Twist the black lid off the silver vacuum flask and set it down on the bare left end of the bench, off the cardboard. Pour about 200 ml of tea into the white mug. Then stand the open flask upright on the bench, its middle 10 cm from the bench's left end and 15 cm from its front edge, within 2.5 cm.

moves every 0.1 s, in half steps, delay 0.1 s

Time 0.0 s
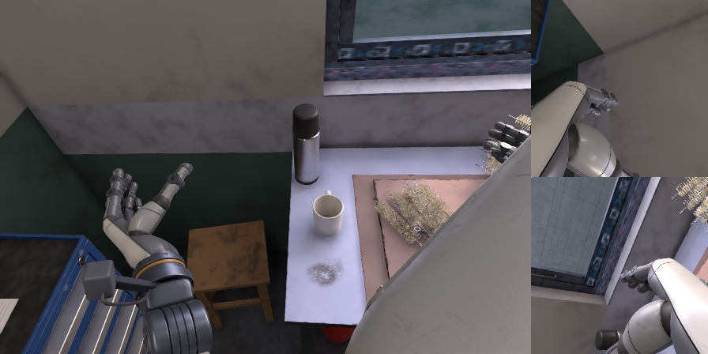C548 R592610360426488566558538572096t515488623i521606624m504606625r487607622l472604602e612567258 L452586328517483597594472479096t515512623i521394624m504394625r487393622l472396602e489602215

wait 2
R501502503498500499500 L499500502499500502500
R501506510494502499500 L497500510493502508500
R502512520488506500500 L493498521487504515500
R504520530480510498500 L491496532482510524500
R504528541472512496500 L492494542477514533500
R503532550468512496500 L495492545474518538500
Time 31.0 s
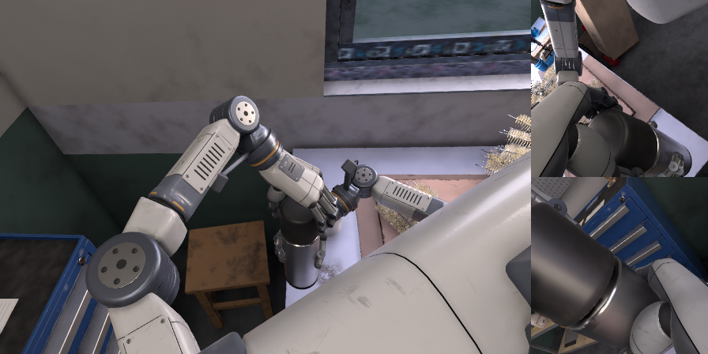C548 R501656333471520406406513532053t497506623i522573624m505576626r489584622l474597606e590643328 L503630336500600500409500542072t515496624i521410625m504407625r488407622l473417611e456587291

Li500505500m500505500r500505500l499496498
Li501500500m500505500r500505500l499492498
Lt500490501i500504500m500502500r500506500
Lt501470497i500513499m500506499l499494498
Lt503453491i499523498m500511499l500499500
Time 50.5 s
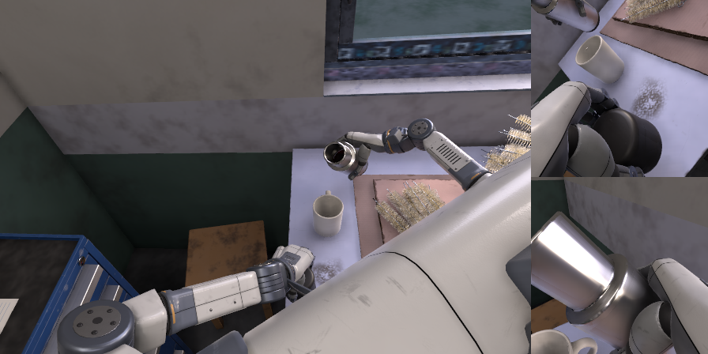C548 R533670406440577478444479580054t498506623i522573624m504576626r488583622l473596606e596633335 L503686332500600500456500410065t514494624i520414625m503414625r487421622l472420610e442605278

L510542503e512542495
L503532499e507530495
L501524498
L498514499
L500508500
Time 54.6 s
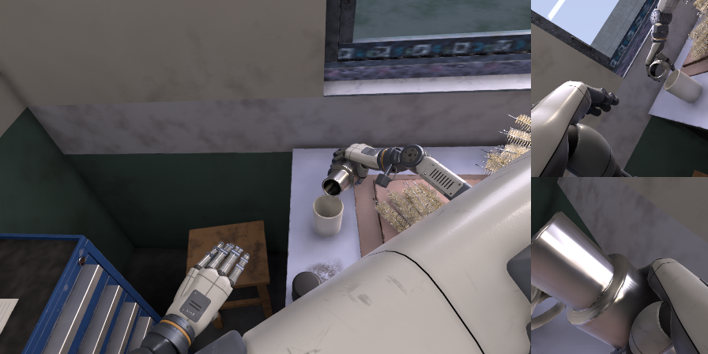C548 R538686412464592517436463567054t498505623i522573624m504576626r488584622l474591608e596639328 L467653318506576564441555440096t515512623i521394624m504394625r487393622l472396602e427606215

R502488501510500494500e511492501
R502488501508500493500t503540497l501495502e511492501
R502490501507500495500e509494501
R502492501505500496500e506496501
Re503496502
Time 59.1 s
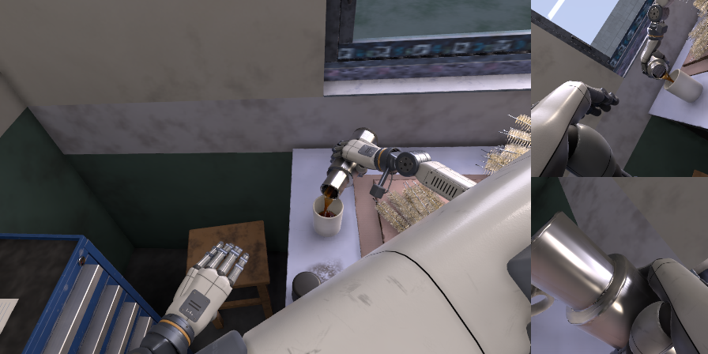C548 R539681413477590537431458558055t498505623i522573624m505576626r488584622l474596607e602636326 L466653318506577564441554440096t515512623i521394624m504394625r487393622l472396602e427606215

hold
R500494500503498499500
hold
R503494499501500498500
hold
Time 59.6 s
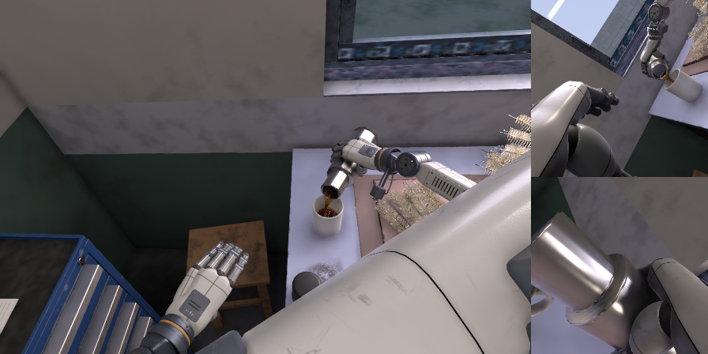C548 R539680413477589539430457557055t498504623i522573624m505576626r489584622l475596606e602636326 L466653318506577564441554440096t515512623i521394624m504394625r487393622l472396602e427606215

R500496500
hold
R500496500
R500494500501500498500
R501494498504500498500
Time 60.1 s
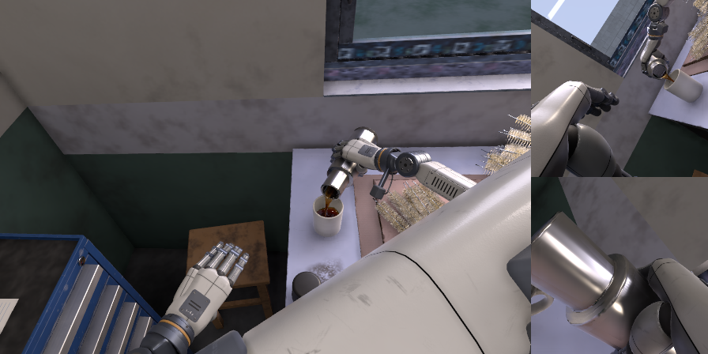C548 R539680413477589539430457557055t498504623i522573624m505576626r489584622l475596606e602636326 L466653318506577564441554440096t515512623i521394624m504394625r487393622l472396602e427606215

R501494498
R501494498504500498500
R502496501500500500500
R502500501496500502500i499479496l500495502
R502506501491500504500
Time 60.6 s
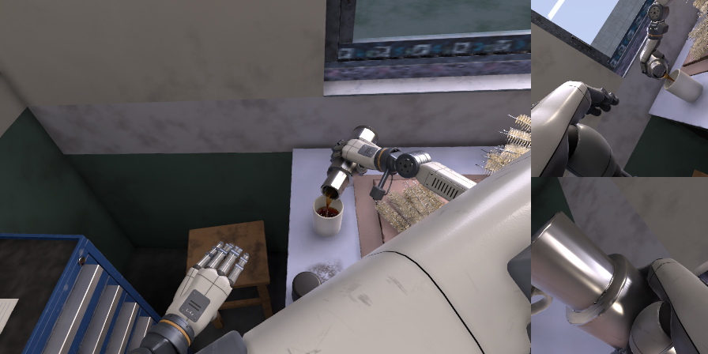C548 R539679413478589540430457557055t498504623i522573624m505576626r489584622l475596606e602636325 L466653318506577564441554440096t515512623i521394624m504394625r487393622l472396602e427606215

R502510501486500508500
R503516499480500511500
R501520498476500514500
R501518498472500516500
R499508497471502518500
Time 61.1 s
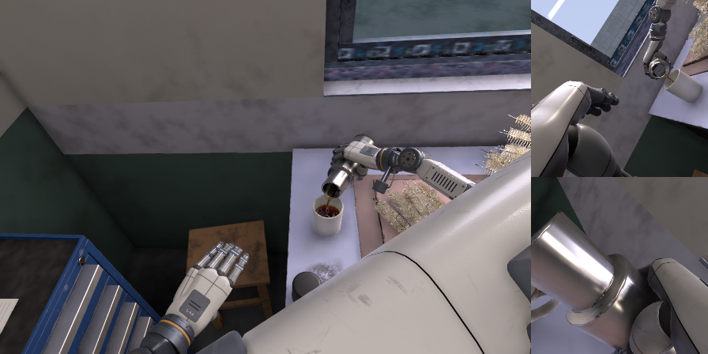C548 R539684412469592525434460563055t498504623i522573625m505575626r489584622l474595607e599637328 L466653318506577564441554440096t515512623i521394624m504394625r487393622l472396602e427606215

R497490494471502518500
R494472490469500517500
R491454483467500521500
R488442472464500523500e519474511
R486436469465500521500e524472507
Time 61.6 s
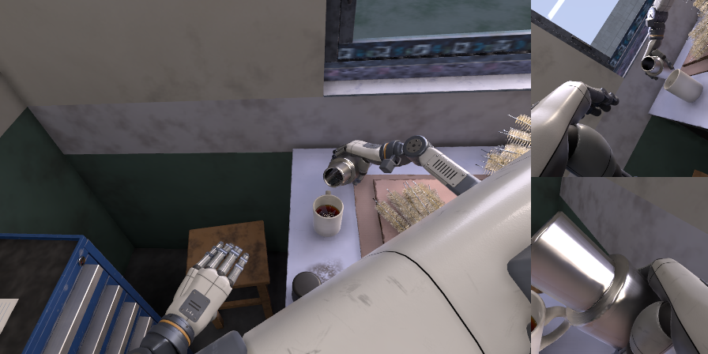C548 R536681409452588498441469574055t497505623i522573625m505576626r489584622l474596607e597636331 L466653318506577564441554440096t515512623i521394624m504394625r487393622l472396602e427606215

R486440469469500517500e521478503
R487442470471500518500e520480502
R490444473471500518500e515482502
R492446474472500516500e512484502
R492448474472500516500e512486500
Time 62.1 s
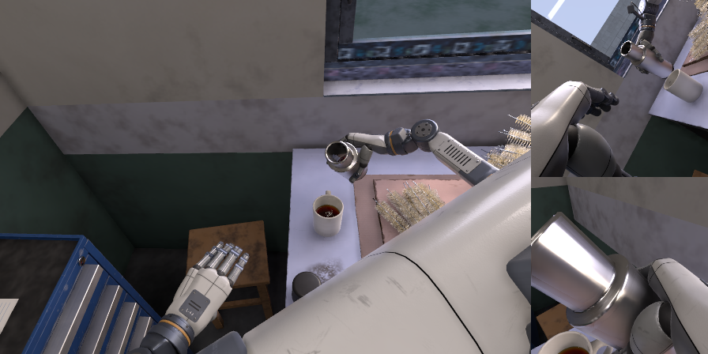C548 R532665400437573473445482582055t497505623i522573625m505576626r489584622l474596607e602630332 L466653318506577564441554440096t515512623i521394624m504394625r487393622l472396602e427606215

R495452472474502517500t504540497i499478494l501495502e518488492
R503458467477506517500e525492480
R512466459479510516500e533496463
R521472452482512515500i499480495e539498448
R525476448483514513500e538502439
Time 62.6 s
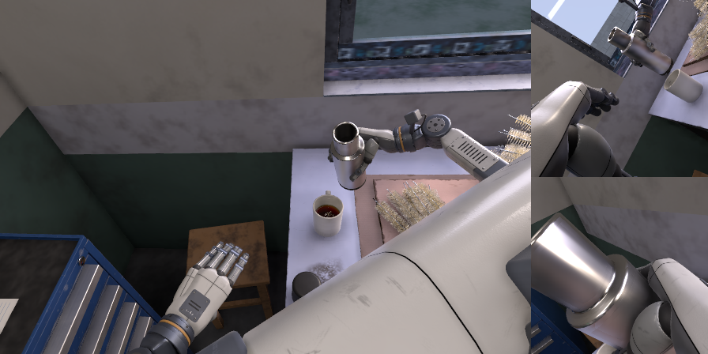C548 R532652391425553461451494587053t496506623i522573624m505576626r489584622l474596606e608628328 L466653318506577564441554440096t515512623i521394624m504394625r487393622l472396602e427606215

R527476449484516512500e532506433
R529478450486516513500t506539498l500495502e527506428
R530480448485516514500e522506425
R528482447485516514500e518504425
R524484447486516513500e512502422
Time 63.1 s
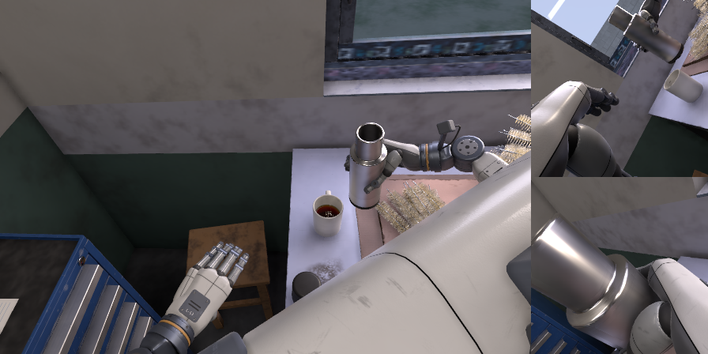C548 R539646377413537467465503594054t497506623i522573624m505576626r489584622l474596606e616629309 L466653318506577564441554440096t515512623i521394624m504394625r487393622l472396602e427606215

R504494449490520510500e506502425
R478506450492524507500e504498429
R455518454495528504500e504492440
R444522457499530502500e503490455
R448520466500526500500e507486479
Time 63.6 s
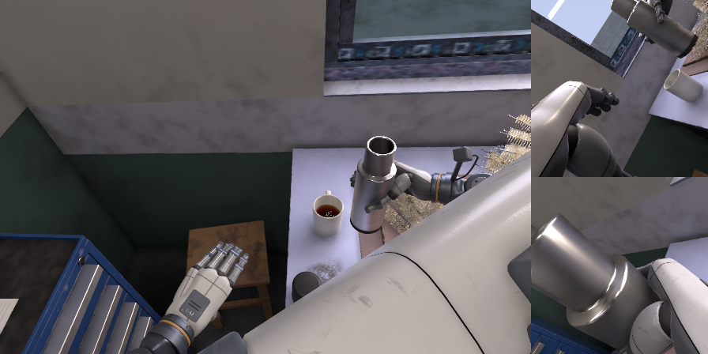C548 R537647364405526484486510598054t497506623i522573624m505576626r489584622l474596606e618629289 L466653318506577564441554440096t515512623i521394624m504394625r487393622l472396602e427606215

R460512473500520500500e509486496
R472506480503514499500e492508486
R475506483503512499500t507539498e464542459
R476508486500512500500e442558444
R472514484498514499500e433556441
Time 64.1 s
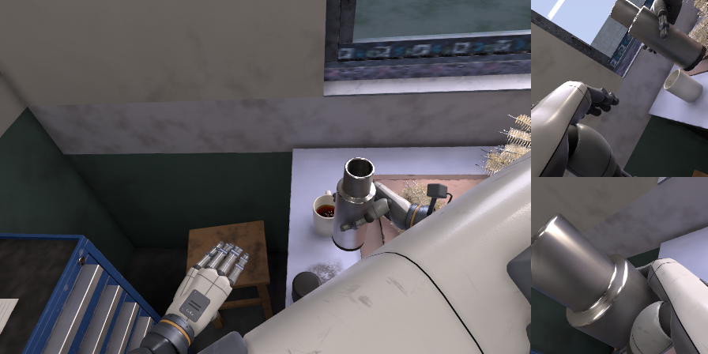C548 R526651358403526501504509600054t497506623i523573624m505576626r489584622l474596606e616632282 L466653318506577564441554440096t515512623i521394624m504394625r487393622l472396602e427606215

R464528482499516497500e418556434
R460544482501516498500e413548439
R463560488500510500500e438532467
R472564496
R481562501
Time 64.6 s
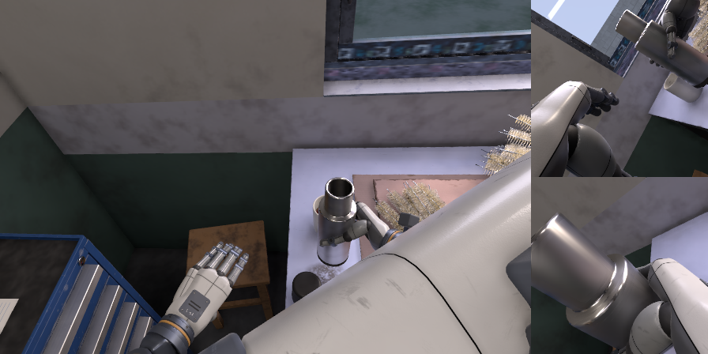C548 R517661354404526514516510598054t498506623i523573624m505576626r489584622l474596606e597645267 L466653318506577564441554440096t515512623i521394624m504394625r487393622l472396602e427606215

R487554499
R493540500
R499526502
R500514500
R501506498
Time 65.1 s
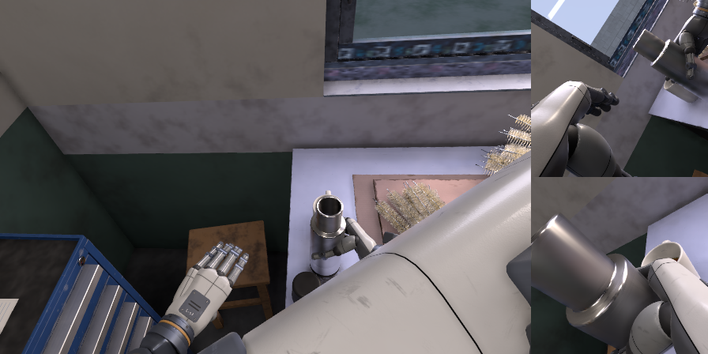C548 R513674354404525513516510598054t498506623i523573624m505576626r489584622l474596606e597647273 L466653318506577564441554440096t515512623i521394624m504394625r487393622l472396602e427606215

hold
hold
hold
hold
R503504499
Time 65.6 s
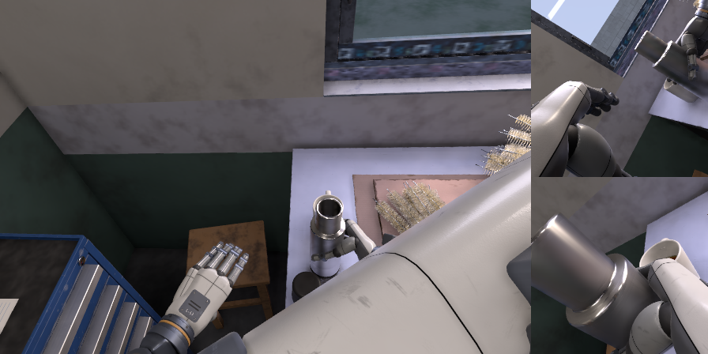C548 R513675354404525513516510598054t498506623i523573624m505576626r489584622l474596606e597647273 L466653318506577564441554440096t515512623i521394624m504394625r487393622l472396602e427606215

R503508499
hold
Ri498479495m500487495r500495499l500494502
hold
R501506498
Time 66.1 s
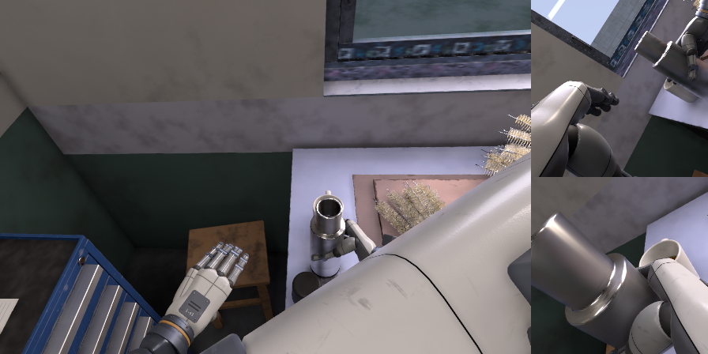C548 R514675354404526514516509598054t499505623i523573624m505576626r489584622l475596607e597647273 L466653318506577564441554440096t515512623i521394624m504394625r487393622l472396602e427606215

Rm499488495l500493503
hold
hold
hold
hold
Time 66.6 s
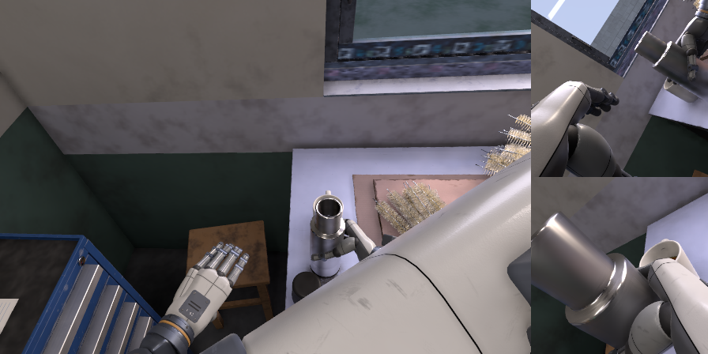C548 R513675354404526514516508598054t499505623i522573624m505576626r489584622l475595607e597647273 L466653318506577564441554440096t515512623i521394624m504394625r487393622l472396602e427606215

hold
hold
hold
Rt503540497l500495502
hold
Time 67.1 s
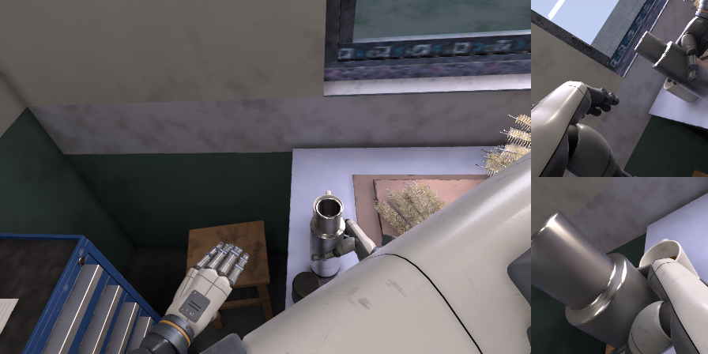C548 R513675354404526514516509598054t499505623i522573624m505576626r489584622l475595607e597647273 L466653318506577564441554440096t515512623i521394624m504394625r487393622l472396602e427606215

hold
hold
hold
hold
hold
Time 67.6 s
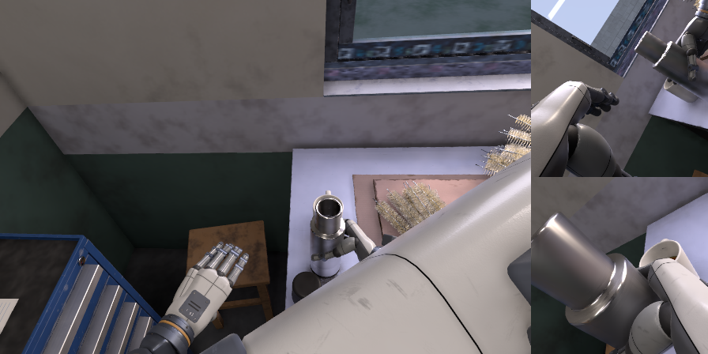C548 R513675354404526514516509598054t499505623i522573624m505576626r489584622l474595607e597647273 L466653318506577564441554440096t515512623i521394624m504394625r487393622l472396602e427606215

hold
hold
hold
hold
hold
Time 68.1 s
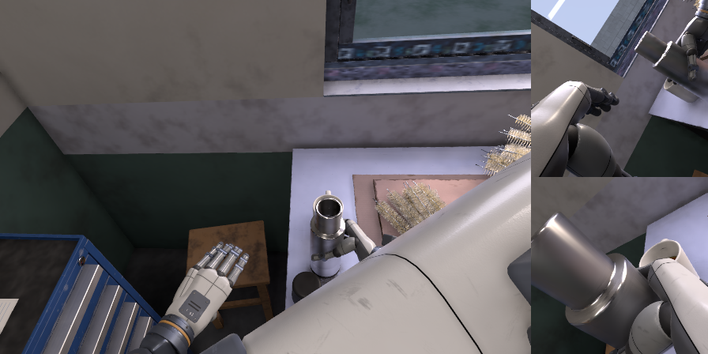C548 R513675354404526514516509598054t499505623i522573624m505576626r489584622l474595607e597647273 L466653318506577564441554440096t515512623i521394624m504394625r487393622l472396602e427606215

hold
hold
hold
hold
hold
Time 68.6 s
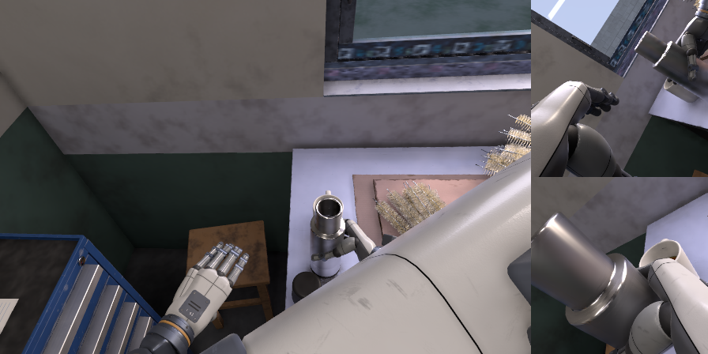C548 R513675354404526514516509598054t499505623i522573624m505576626r489584622l474595607e597647273 L466653318506577564441554440096t515512623i521394624m504394625r487393622l472396602e427606215

hold
hold
hold
hold
hold
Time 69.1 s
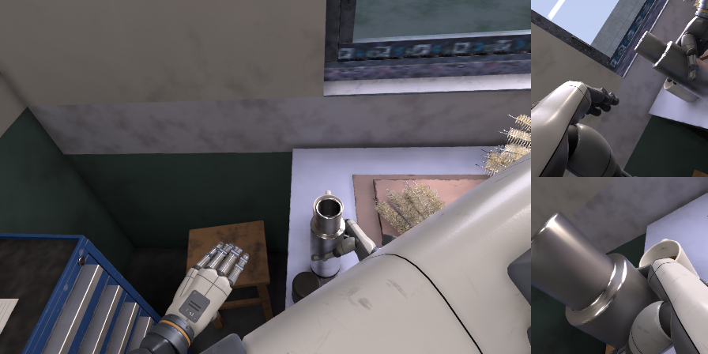C548 R513675354404526514516509598054t499505623i522573624m505576626r489584622l474595607e597647273 L466653318506577564441554440096t515512623i521394624m504394625r487393622l472396602e427606215

hold
hold
hold
hold
hold
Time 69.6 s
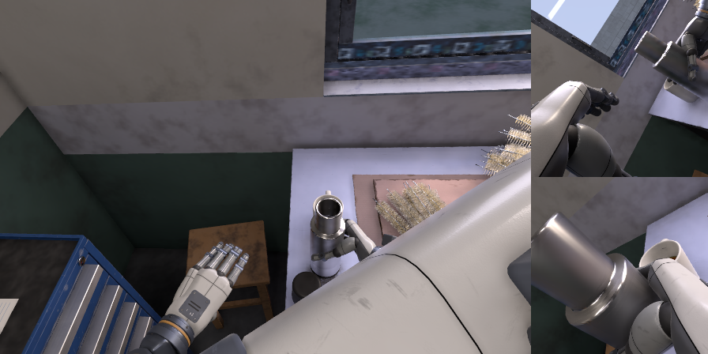C548 R513675354404526514516509598054t499505623i522573624m505576626r489584622l474595607e597647273 L466653318506577564441554440096t515512623i521394624m504394625r487393622l472396602e427606215

hold
hold
hold
hold
hold
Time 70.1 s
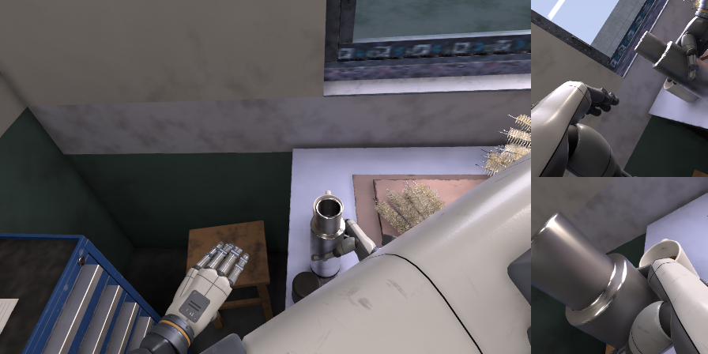C548 R513675354404526514516509598054t499505623i522573624m505576626r489584622l474595607e597647273 L466653318506577564441554440096t515512623i521394624m504394625r487393622l472396602e427606215

hold
hold
hold
hold
hold
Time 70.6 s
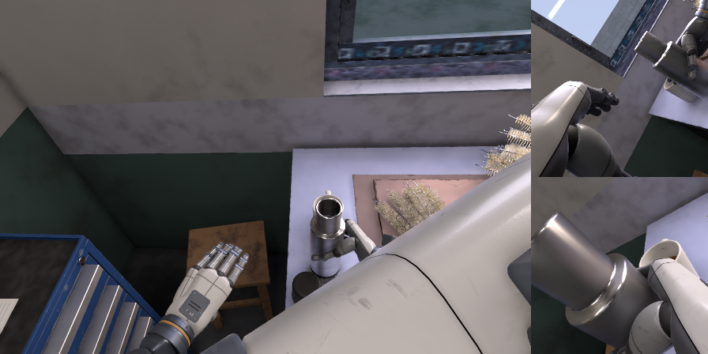C548 R513675354404526514516509598054t499505623i522573624m505576626r489584622l474595607e597647273 L466653318506577564441554440096t515512623i521394624m504394625r487393622l472396602e427606215

Rt502540497r500495500l499495502
hold
hold
hold
R501508498498500499500 L500500500
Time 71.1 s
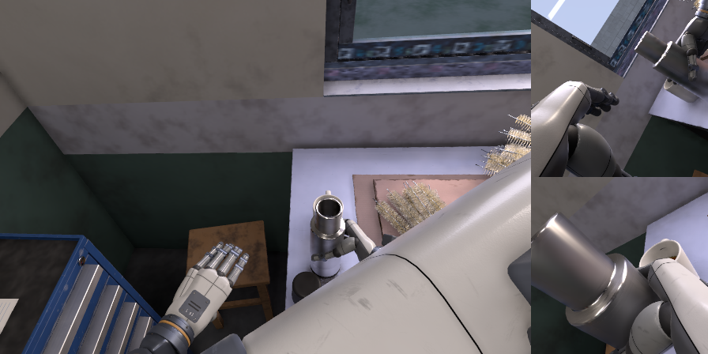C548 R513675354404526514516509598054t498505623i522573624m505576626r489584622l474595607e597647273 L466653318506577564441554440096t515512623i521394624m504394625r487393622l472396602e427606215

Rt502530499i499484497m500490497r500496500l500496502
Rt500510501i500495500m500497499r500499500l500499501
R501508498499500502500t500499500i500501500m500501500r500501500l500501500
Rt499497500i500503500m500503500r500503500l500503499
R501508498t499497500i500504500m500505500r500505500l499504498
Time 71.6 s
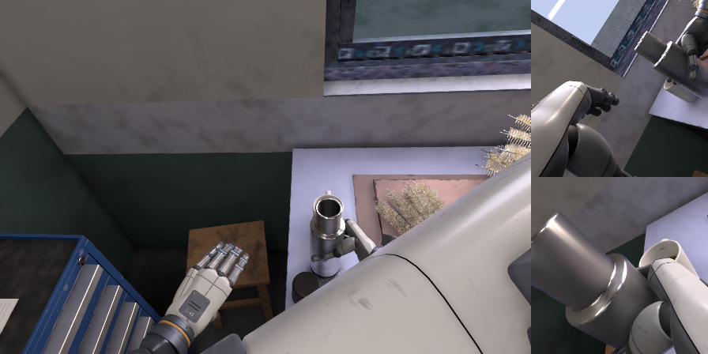C548 R513675354404526514517509598058t499503623i523575625m505577626r489584622l474596606e597647273 L466653318506577564441555440096t515512623i521394624m504394625r487393622l472396602e427606215

Rt508489500i499526501m500528499r500515499l498508496
Rt513488500i499531499m499529499r499518499l498508496
Rt515488499i498521499m499520499r499513499l498507496
Rt516491498i499506498m499504499l499502499
Rt513494498i499498500l499499500
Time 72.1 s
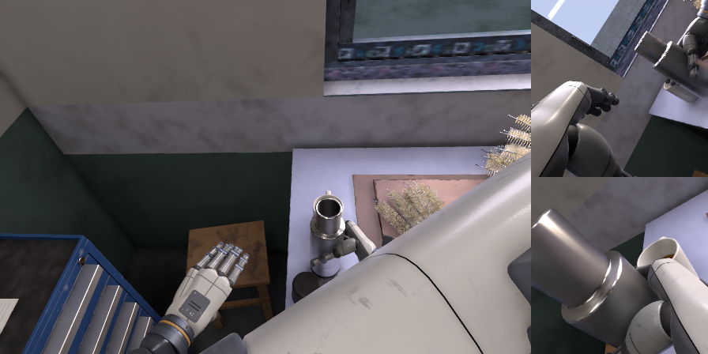C548 R514676354404526514517509598096t510488623i522605624m504605625r488603622l473605602e597647273 L466653318506577564441554440096t515512623i521394624m504394625r487393622l472396602e427606215

Rt505500500i500499500l500498502
R503500499t497503501
R510496499t496504502l500499501
R527490497t497504502
R542482494t498504501
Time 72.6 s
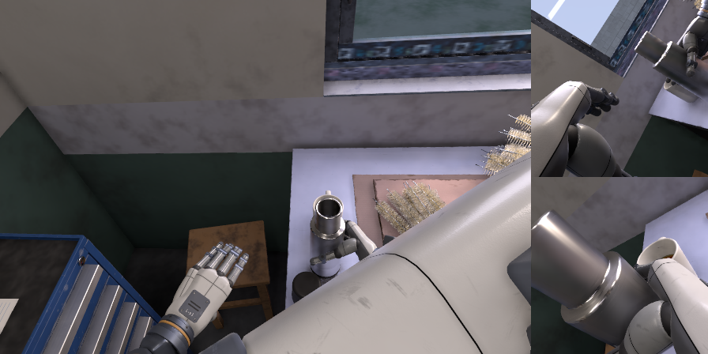C548 R514676354404525514517510598096t517486622i521603625m504604625r488603621l472603603e598646273 L466653318506577564441554440096t515512623i521394624m504394625r487393622l472396602e427606215

R556476491t498504501
R562472489
R539482492
R513494498
Re507496508
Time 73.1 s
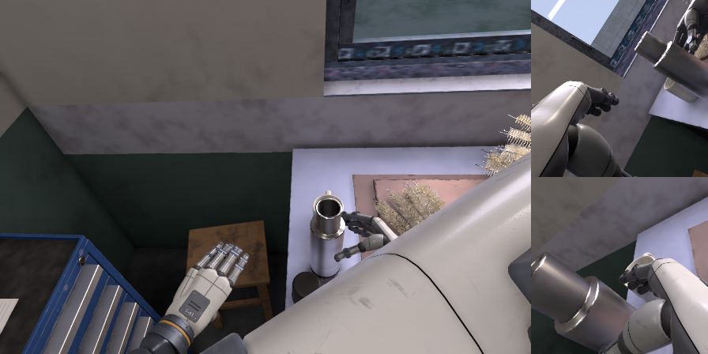C548 R527671352404526514517509598096t515490624i521603625m504604625r488603621l472602603e612635275 L466653318506577564441555440096t515512623i521394624m504394625r487393622l472396602e427606215

Re508494514
Re512492516
Re515490522
Re521486533
Re525478544
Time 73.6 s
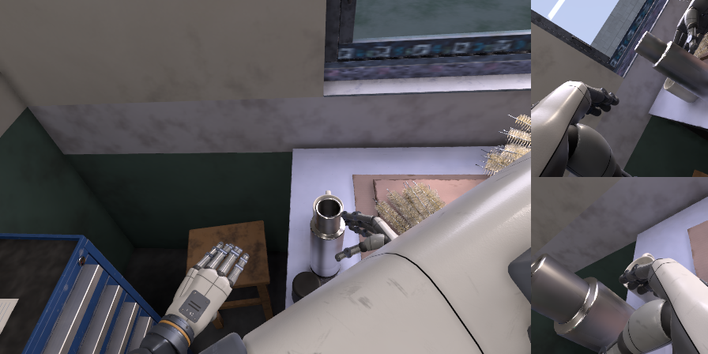C548 R527670352404526514517509598096t515490624i521603625m504604625r488603621l472602603e615633279 L466653318506577564441554440096t515512623i521394624m504394625r487393622l472396602e427606215

Re527474557
R500502500498500499500e527470566
Re522468570
R501500498e516468573
Re510468575
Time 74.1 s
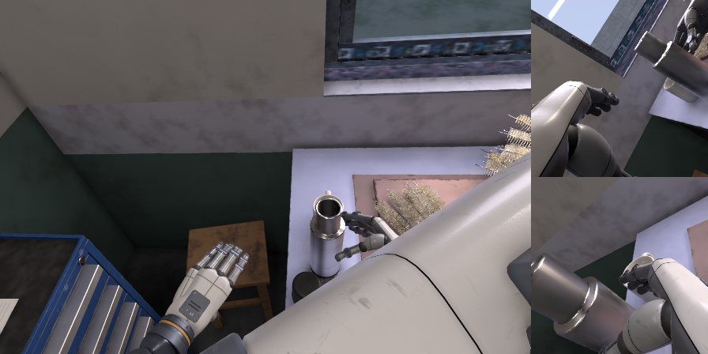C548 R527670352404526514517510598096t515491624i521603625m504604625r488603621l472602603e621626294 L466653318506577564441554440096t515512623i521394624m504394625r487393622l472396602e427606215

Re502472573
Re496472571
Re491474568
Re488478562
Re486480557
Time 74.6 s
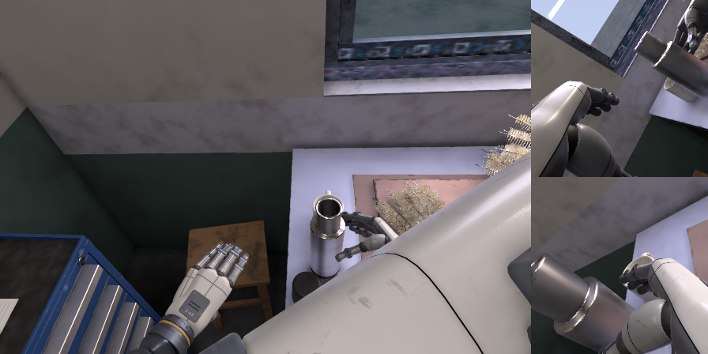C548 R527670352404526514517510598096t515491624i521603625m504604625r488603621l472602603e621618314 L466653318506577564441554440096t515512623i521394624m504394625r487393622l472396602e427606215

R500500500e484484548
Re484484544
R504498500t500497499i500502499m500503500r500503500l500502499e484482539
R522476499e489452544
R540450495i500502500
